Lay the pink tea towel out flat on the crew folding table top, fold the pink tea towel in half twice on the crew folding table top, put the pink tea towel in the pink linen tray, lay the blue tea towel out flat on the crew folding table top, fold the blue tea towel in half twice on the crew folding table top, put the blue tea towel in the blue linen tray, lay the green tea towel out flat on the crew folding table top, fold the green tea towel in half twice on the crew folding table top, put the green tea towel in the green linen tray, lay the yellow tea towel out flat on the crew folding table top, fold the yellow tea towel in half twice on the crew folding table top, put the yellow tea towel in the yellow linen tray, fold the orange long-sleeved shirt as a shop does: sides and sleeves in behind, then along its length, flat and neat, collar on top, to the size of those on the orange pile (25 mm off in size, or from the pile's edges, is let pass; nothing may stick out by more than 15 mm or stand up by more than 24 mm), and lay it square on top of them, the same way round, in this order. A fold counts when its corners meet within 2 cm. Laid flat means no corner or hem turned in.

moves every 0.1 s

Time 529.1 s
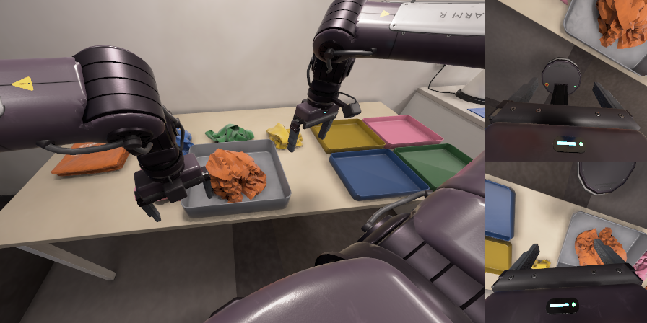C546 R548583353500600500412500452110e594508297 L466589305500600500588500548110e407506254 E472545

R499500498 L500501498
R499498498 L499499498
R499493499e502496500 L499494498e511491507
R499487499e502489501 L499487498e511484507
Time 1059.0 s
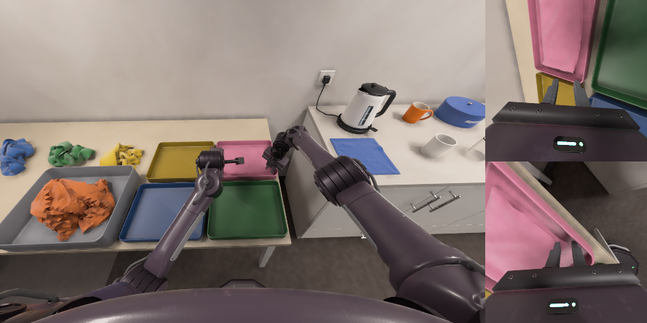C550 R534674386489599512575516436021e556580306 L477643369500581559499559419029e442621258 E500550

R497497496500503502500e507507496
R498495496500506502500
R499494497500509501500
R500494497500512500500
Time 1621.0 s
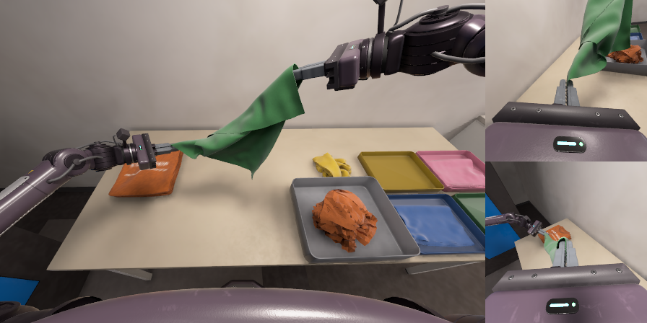C550 R528544353420540545550501587002e626547267 L440608362580533550543527414002e375576251 E500550

R503538498501498501500 L464481497497500515500
R502538498501498502500 L466480497496500515500
R500538498501499502500 L466479497496500515500
R498539498501499502500 L467478497497500515500
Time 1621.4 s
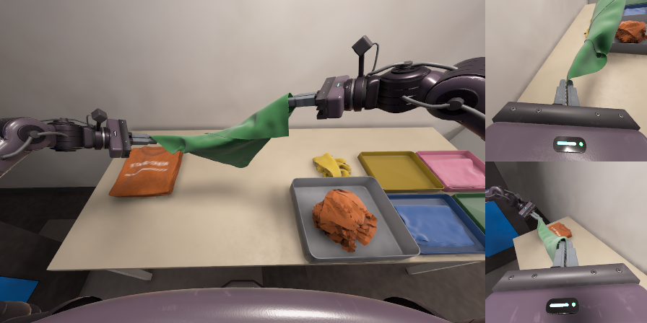C550 R528561353419538544548500588002e628552262 L425599362570553548536532412002e372565251 E500550

R497541499501498502500 L470477497497500515500
R496542499 L472476496496500515500
R496541500501499501500e499506501 L475476495496500515500
R496537499501499502500 L478479494497501514500
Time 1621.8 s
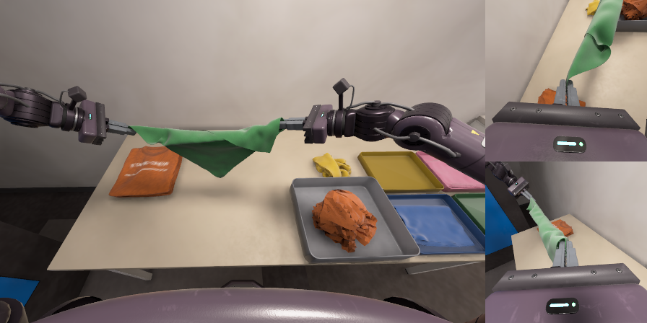C550 R526579354417535543546500589002e628556260 L412589360557569545529534411002e373561256 E500550

R497527499 L484485496498501510500e503489515
R498517498 L491491498499500506500
R499508498501500500500 L496496498
L500499498500500501500
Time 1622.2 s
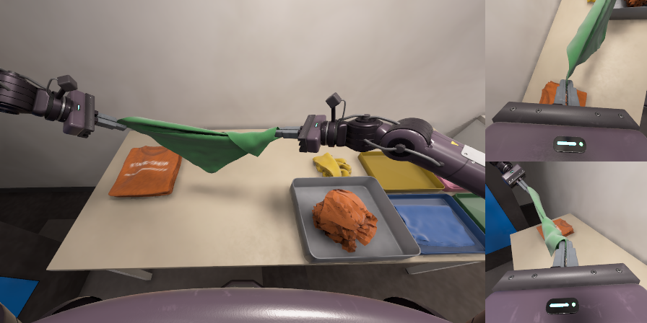C550 R524584353416534543546500589002e628558261 L408584360551574544526535410002e373557259 E500550

R501501498
hold
L501501499
hold
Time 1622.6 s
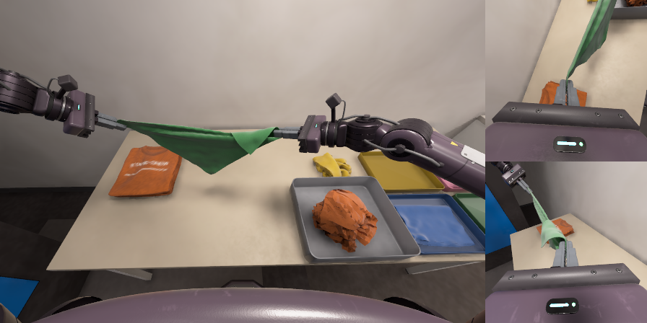C550 R524584353416534543546500589002e628558261 L408584360551574543526535410002e373557260 E500550

R502500499 L501501498
R503500500 L502501498
L502500498
hold
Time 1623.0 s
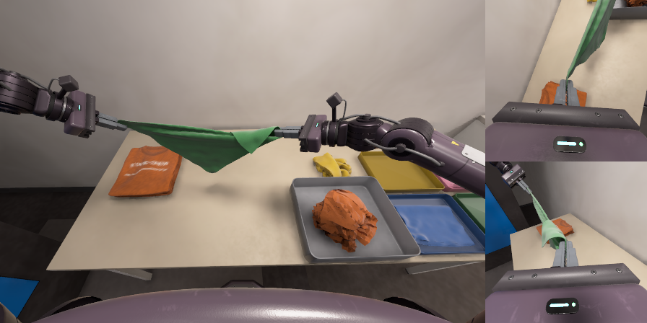C550 R525584354416534543546500589002e628558261 L409584360551574544526535410002e373557259 E500550

hold
hold
hold
hold
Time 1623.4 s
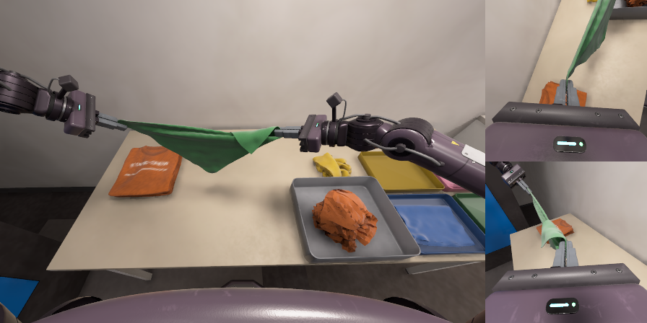C550 R525584354416534543546500589002e628558261 L409584360551574544526535410002e373557259 E500550

hold
hold
hold
hold
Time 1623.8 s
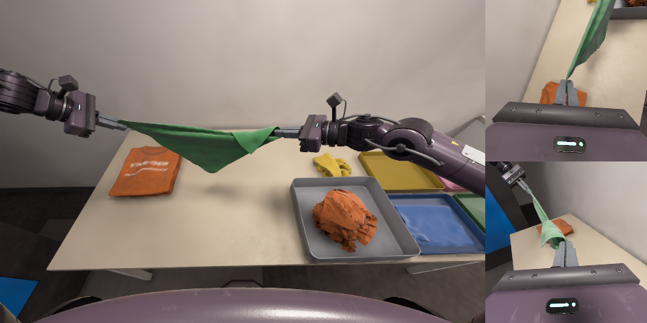C550 R525584354416534543546500589002e628558261 L409584360551574544526535410002e373557259 E500550

hold
hold
R501505499 L500505498
R501511500 L500511498e499498500
R500522501499500499500e497502507 L499521499500500501500e499498497
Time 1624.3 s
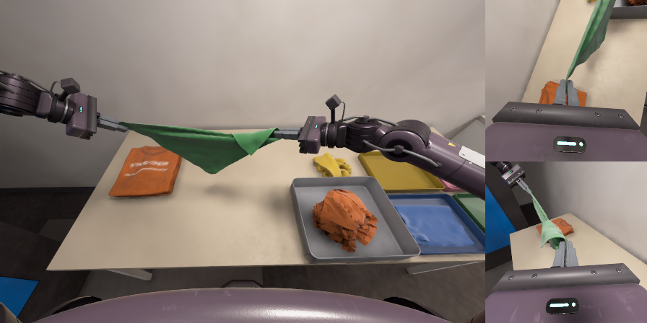C550 R525585354416534543546500589002e628559261 L409586360551574543526535410002e373557259 E500550

R499530502499500498500 L499529500500500502500e500501497
R499536503499500498500 L500536500500500502500
R499540503499499497500 L500537500500500502500
R499539502499500497500 L500537499500500502500
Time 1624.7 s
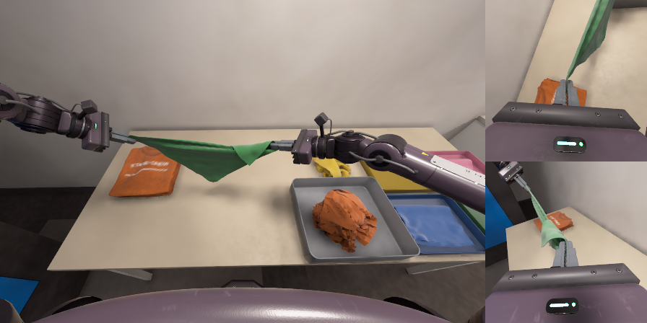C550 R524602356417538542545500589002e626562265 L408602361549576543525535410002e372558256 E500550

R500538500499500498500 L500538498500500502500
R500536495499499498500 L500536493500500502500
R500533489499499497500 L499533489500500503500
R500530483499499497500 L498529484499501503500
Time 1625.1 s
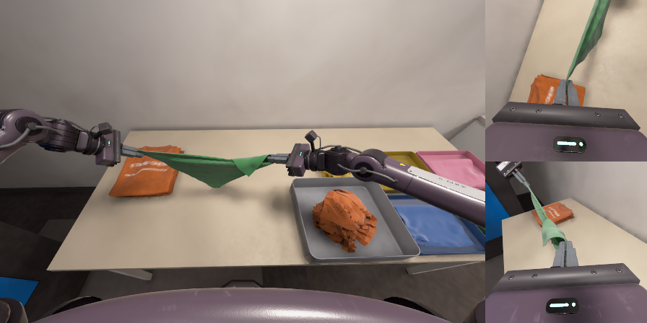C550 R524616355418541540544500590002e624567266 L408616359547577542524535409002e372560254 E500550

R500527479499498497500 L499527479498502502500
R500526478498498497500 L499527478498501502500
R500527478498498497500 L499527479498501502500
R500527479499497497500 L499526480497502502500
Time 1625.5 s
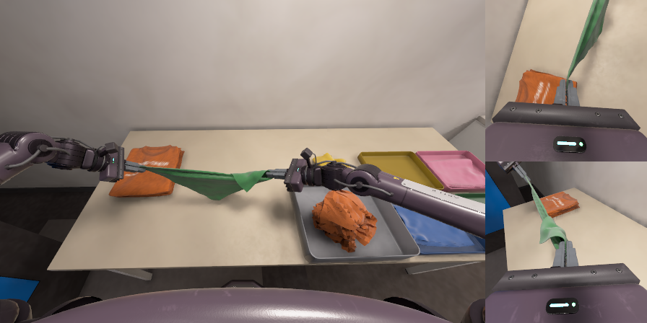C550 R523629345419546537542500591002e624568265 L407629350545580539521533408002e371559249 E500550

R500527479499497497500 L499526480497502502500
R499526479498498497500 L499525479497501503500
R498525478499498497500 L499523477497501503500
R499523477499497497500 L500522476497502502500
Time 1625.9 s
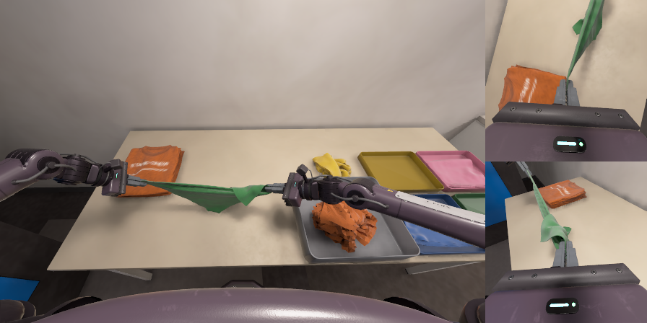C550 R522640337420550533538500592002e624571264 L407640341543584534518529406002e370558246 E500550

R500522477499497497500 L499521477497502502500
R500521477499497497500 L500521476497502502500
R500521476499497497500e501500500 L499522476496502502500
R501520477499497497500 L499522476496502502500
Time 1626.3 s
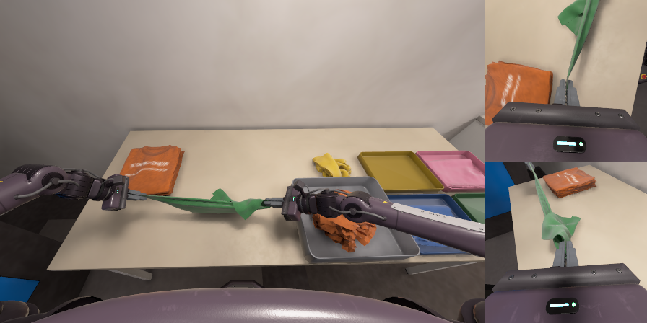C550 R522649327421554529534500594002e624572263 L406649332541587528514525404002e370556244 E500550

R501520477499497497500 L500521476497502502500
R500520476499497497500 L501520476497502502500
R500520475499497497500 L501521475496501502500
R501519476499497497500 L501519476496501502500
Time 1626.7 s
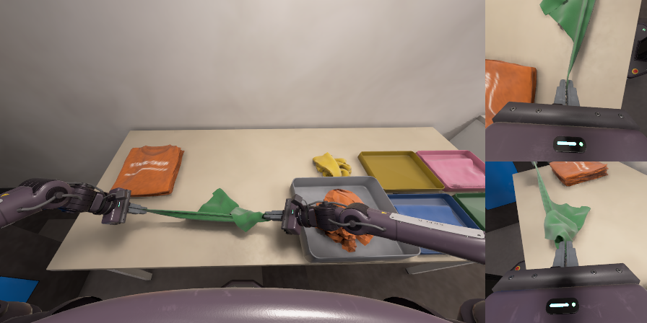C550 R522657317422558524530500595002e624573262 L406658321540589523511520403002e370555243 E500550

R501518477499496497500 L501516477496502502500
R501515478499496497500 L501514478496502503500
R501514478499497496500 L500513479497502503500
R501514479499497496500 L500513478497501502500
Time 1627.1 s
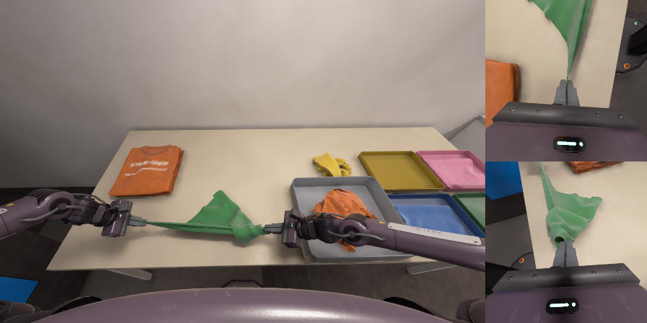C550 R522664307424562520525500597002e624574261 L407664312537591517508515401002e370555242 E500550

R501514479499496497500 L501513478496501502500
R501514479499496497500 L500513479496501502500
R502513481500497497500 L500512481497502502500
R501509486500498498500 L500508487498501502500
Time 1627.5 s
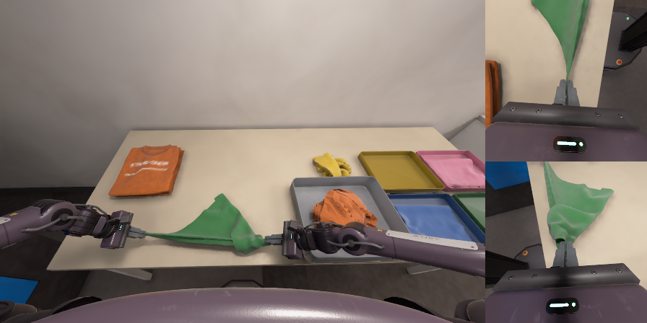C550 R522670299426566515520500598002e624575260 L407670303535593511506510401002e370555242 E500550

R501505491 L501505492
L501503496
R501502498 L501501498499501500500
hold
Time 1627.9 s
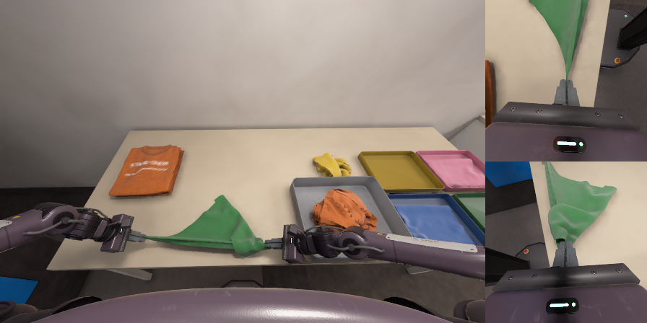C550 R522671297427566514519500598002e624576260 L407671301534594510505509401002e370555242 E500550

L500500500500500500500
hold
hold
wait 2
R501503500
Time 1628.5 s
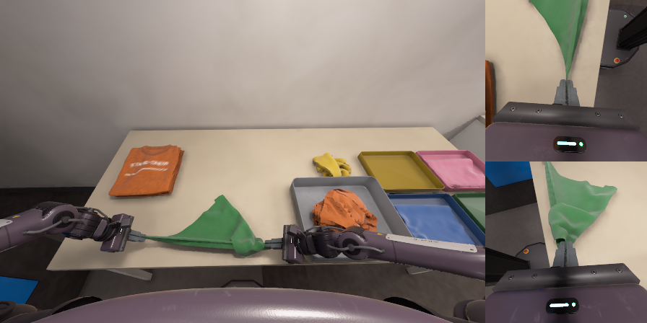C550 R522671297427566514519500598002e624576260 L407671302534594510505508400002e370555242 E500550

R501506500
R501511499
R501515499500500500506
R501514500
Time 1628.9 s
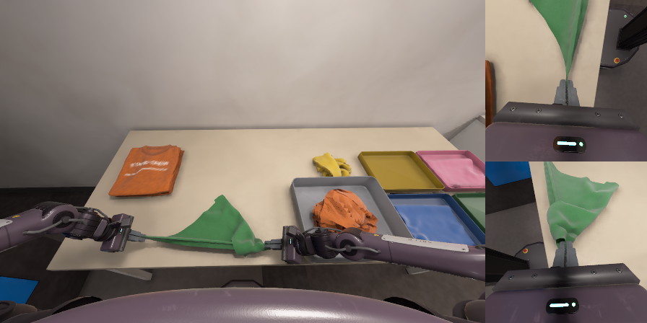C550 R522674297427566514519500598002e623578261 L407671302534594510505508400002e370555242 E500550

R501511500500500500515
R502507500
hold
R501500499
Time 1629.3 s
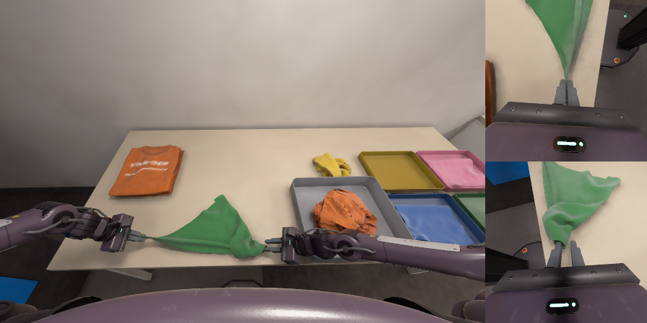C550 R522678297427566514519500598017e622580262 L407671302534594510505508400002e370555242 E500550

R501500499500500500507
R503498499
R505495498 L501501499
R509491497
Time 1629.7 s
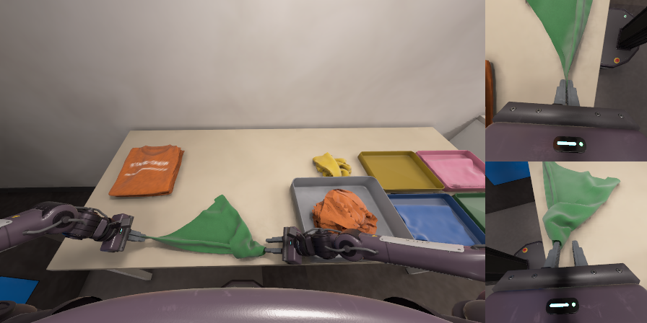C550 R524677297427567514519501598024e623578261 L407671302534594510505508400002e370555242 E500550

R512488497
R512487497
R511488497
R508492497
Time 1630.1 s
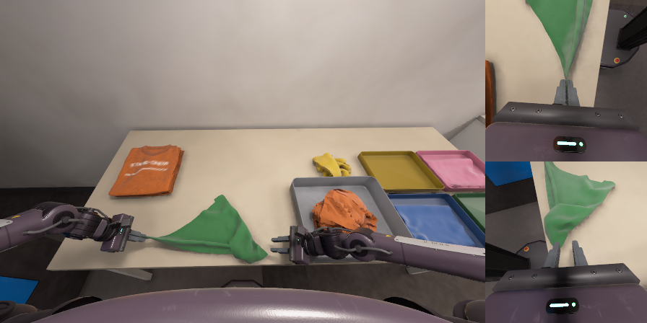C550 R528671296427567514519500598024e626573257 L407671302534594510505508400002e370555242 E500550

R505495498
hold
hold
hold
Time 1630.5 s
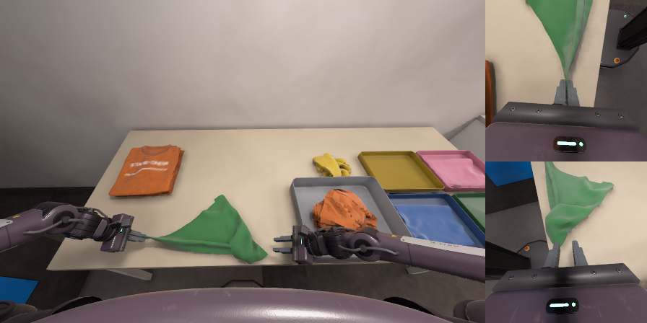C550 R529669296427567514519500598024e627571256 L407671302534594510505508400002e370555242 E500550

hold
hold
R500501499
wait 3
R500501499 L501501499
L503501499 B500502500
L505500499 B500504500
L506500499 B500506501
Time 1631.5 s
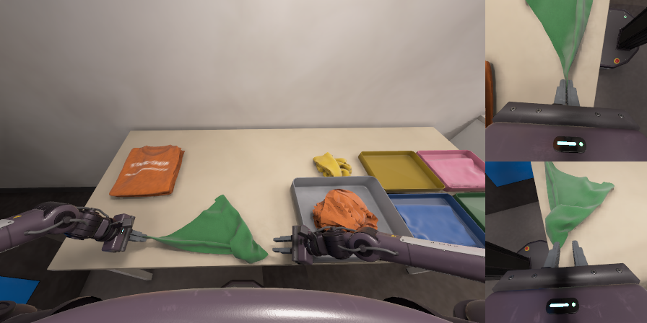C550 R529669296427566514519501598024e627571256 L408671301534594510505508400002e369555242 E500550

L507501499 B500507501
L508501499 B500508501
L510501500 B501509500
L512501500 B501511500
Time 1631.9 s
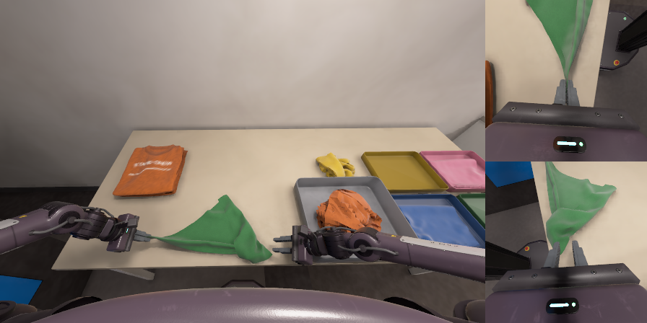C550 R529669296427566514519500598024e627572256 L412671302534594510505508400002e370556242 E500550

L513501500500501500500 B500512501
R500501500 L512501499 B500513501
L513500498 B500513501
R500501499 L516500498 B501514501
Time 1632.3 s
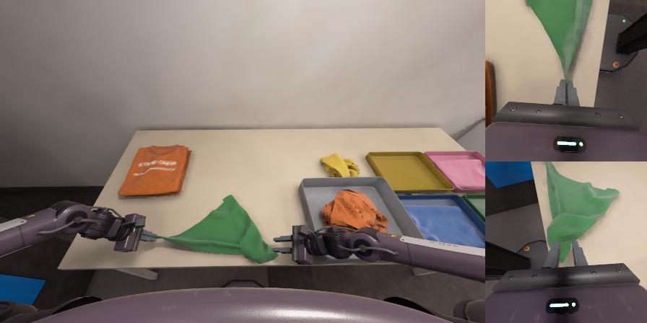C550 R529669296427567514519500598024e627572256 L418671302534594509504508400002e371558243 E500550

L517501499 B501515501
L517501500 B500516501
L517501500 B500516501
L517501499 B501517501
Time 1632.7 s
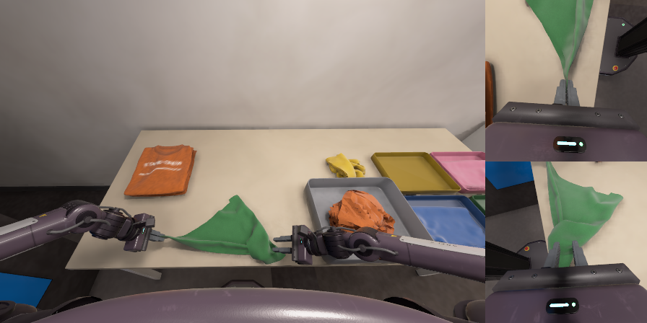C550 R529669296427566514519500598024e627572256 L425671302534594509504508400002e371561244 E500550

L517500499500501500500 B501517502
L517500499 B500516502
L517501499 B500516501
L518501499 B500516501
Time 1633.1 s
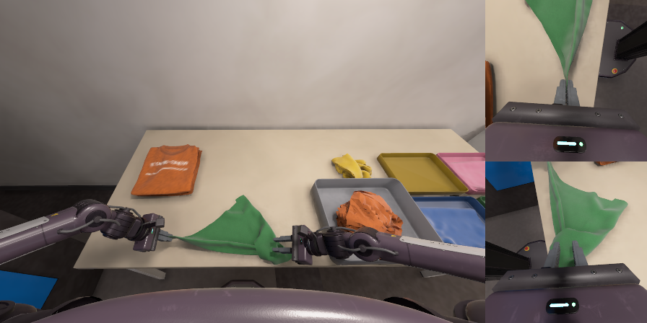C550 R529670296427566514519500598024e627572256 L433671302534594509504508400002e372565246 E500550

L517501499 B501516501
L515500499 B501515501
L514500500 B500514501
L514501500e502504507 B500513501
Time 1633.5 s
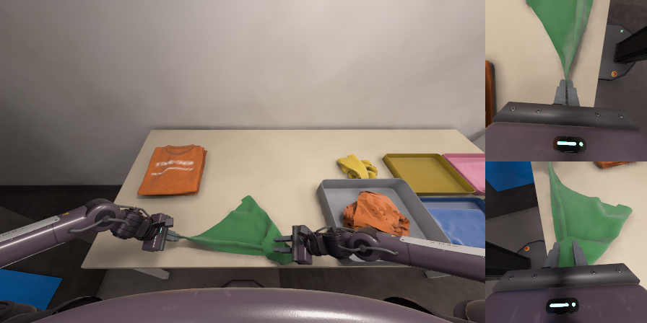C550 R529670296427567514519501598024e627572256 L439671302534594509504508400002e373568248 E500550

L514501499 B500512501
L512500499 B501511501
L510501498500501500500 B501510501
L509501499 B500509500
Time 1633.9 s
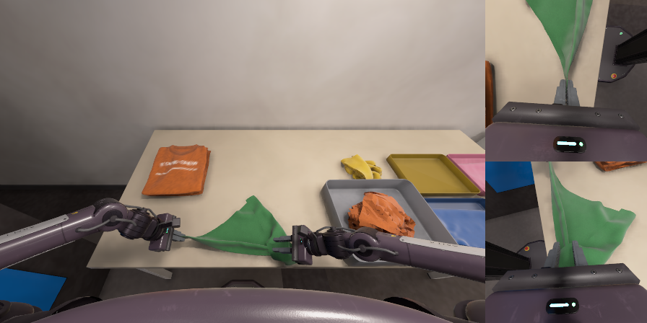C550 R529670296427566514519500598024e626572256 L444671302534594509503508400002e373570250 E500550

L508501500 B500507500
L506500499 B500506500
L505500499 B500504501
L504501499 B500503500
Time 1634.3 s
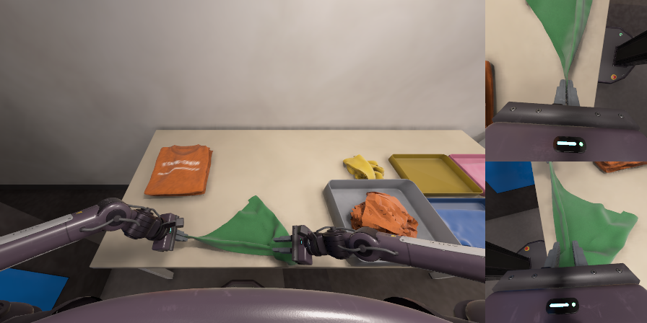C550 R529670296427567514519500598024e627572256 L447671302534594509503508400002e374572251 E500550

hold
hold
hold
hold
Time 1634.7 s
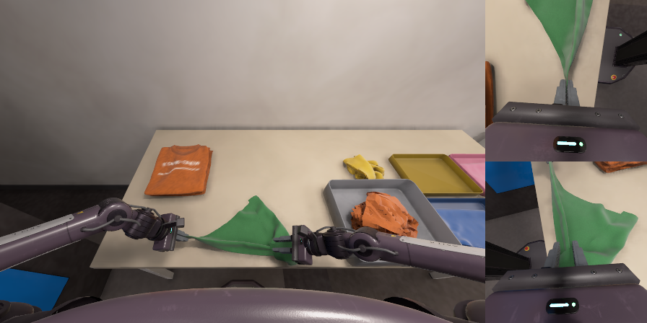C550 R529670296427566514519500598024e626572256 L447671302534594509503508400002e374572251 E500550

R499500501499502499500
R498498503498505498505
R497495508496508497500
R495493513494512496503
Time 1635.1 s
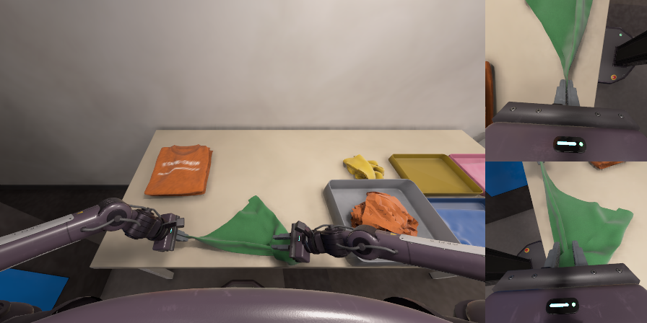C550 R528668299431570518529504596024e626571256 L447671302534594509503508400002e374572251 E500550

R494492516493514495500
R494492516492515495500
R495492517492516494500
R494492516492515494500
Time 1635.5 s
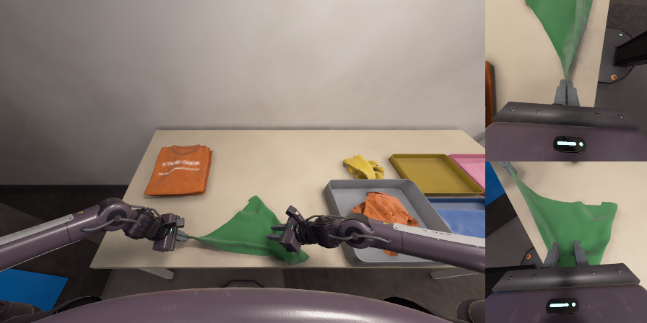C550 R526664305440577523548511587027e625572259 L447671302534594509503508400002e374572251 E500550

R494492515492515494503
R494491515492515495505
R495491515492515495500
R495492516492515494506
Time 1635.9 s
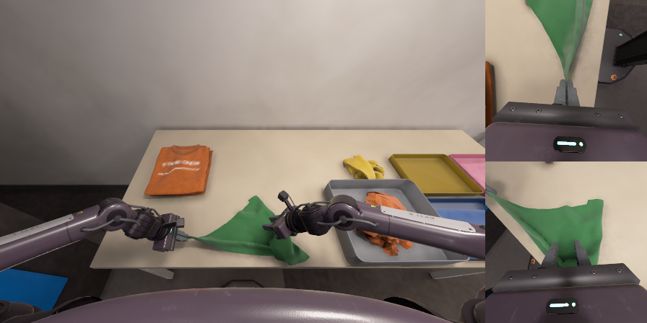C550 R523660313454585526570517570033e622575266 L447671302534594509503508400002e374572251 E500550

R494494516492515494500
R495496517492516494500
R494501518492516494500
R492506519492515494500
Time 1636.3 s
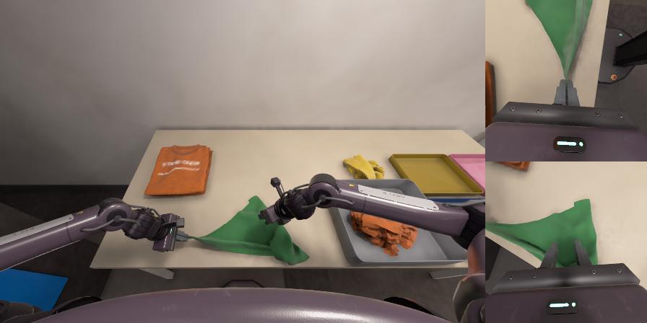C550 R520659321468591524585517549033e614578278 L447671302534594509503508400002e374572251 E500550

R491511519492515495500
R491513521492516495500
R491513520492516494500e465505529
R491512520492515494500
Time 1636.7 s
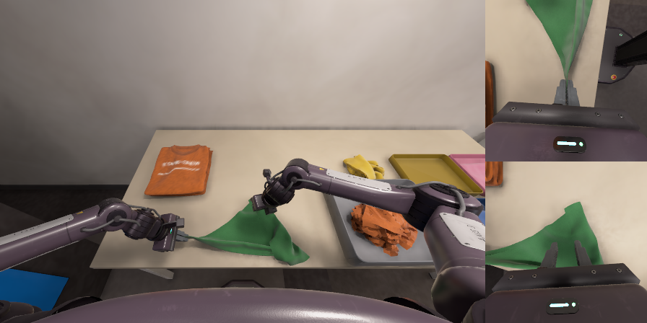C550 R516664330480596519596515526033e600583290 L447671302534594509503508400002e374572251 E500550

R491512520492515494500
R491513521492515494500
R492513520492515494500
R492513520493515495500
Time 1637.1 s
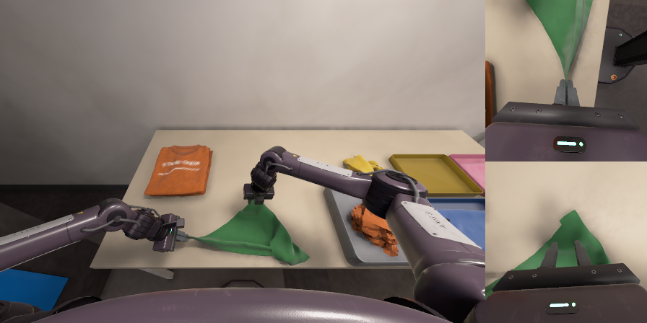C550 R512670340492599509600508502033e583585299 L447671301534594509503508400002e374572251 E500550

R492511520493515495500
R493510518493513495500
R495507512495509496500
R498505507498506498500
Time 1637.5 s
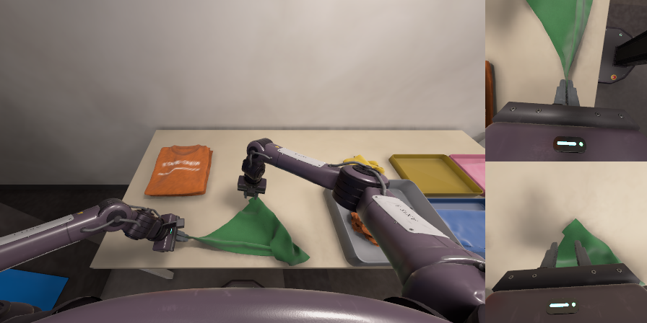C550 R509673346499600501599501485033e567585303 L447671301534594509503508400002e374572251 E500550

R500502503499503499500
R501501500500501500500
hold
hold
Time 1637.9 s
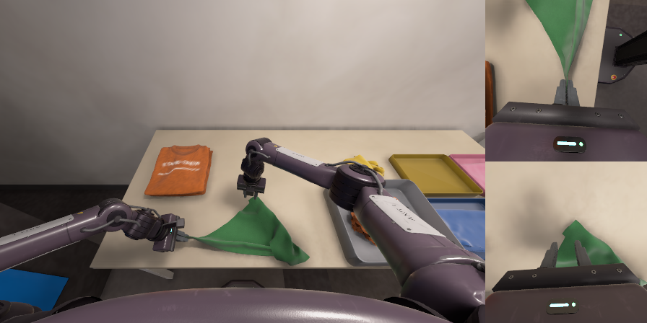C550 R509674347500600500598500482033e565584304 L447671301534594509503508400002e374572251 E500550

R501502500
R501506500500500501503
R501512500500500502500
R501517500501500502500
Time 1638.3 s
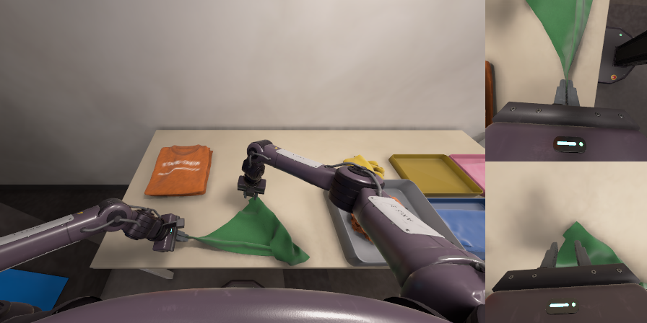C550 R509676348499600500598501482033e565585303 L447671301534594509503508400002e374572251 E500550

R501520500501500502500
R502520500501500503503
R501517501501500502495
R501513500500500501500
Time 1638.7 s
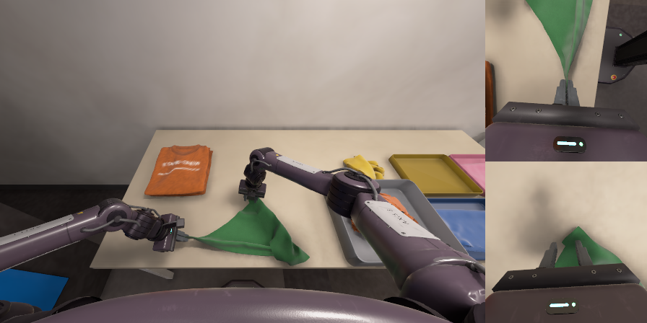C550 R509685348496600501598505482036e564588302 L447671301534594509503508400002e374572251 E500550

R500509499500500501500
R500507499501500501505
R501505500
R501503500500500500500
